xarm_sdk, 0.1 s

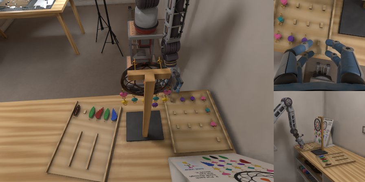R 713 110 894, 48 11 -87, 17 -98 -2, 33, tips 18 -24 146, 18 25 147, -18 24 146, -18 -24 147. Base. Camera 1146 -105 1551, -56 1 -83, 6 100 -2
arm.set_servo_cartesian([713.1, 109.8, 893.8, -178.4, -29.4, 9.2])
arm.set_gripper_position(222)
arm.move_thumb(18.4, -24.3, 146.4)
arm.move_index(18.4, 24.6, 146.8)
arm.move_middle(-18.4, 24.3, 146.3)
arm.move_ring(-18.4, -24.0, 146.5)
base.move(0.0, 0.0, 0.0)

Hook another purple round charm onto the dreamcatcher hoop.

arm.set_servo_cartesian([698.5, 123.9, 881.0, -177.6, -20.7, 7.9])
arm.set_gripper_position(221)
arm.move_thumb(18.4, -24.9, 146.7)
arm.move_index(18.4, 24.3, 147.0)
arm.move_middle(-18.4, 23.9, 146.3)
arm.move_ring(-18.4, -23.6, 145.9)
base.move(-0.2, 0.0, 0.0)
